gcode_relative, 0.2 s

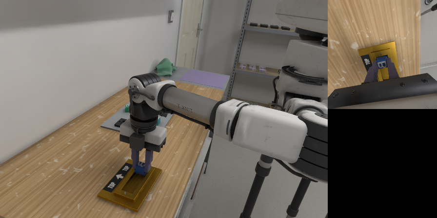R 674 -24 42, -1 0 -100, -80 60 1, 25. Camera 793 484 463, -28 -86 -43, -96 27 9

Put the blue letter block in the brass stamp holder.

G91 G1 X-0.4 Y-1.0 Z-5.1 A0.0 B0.0 C0.0 S19.2
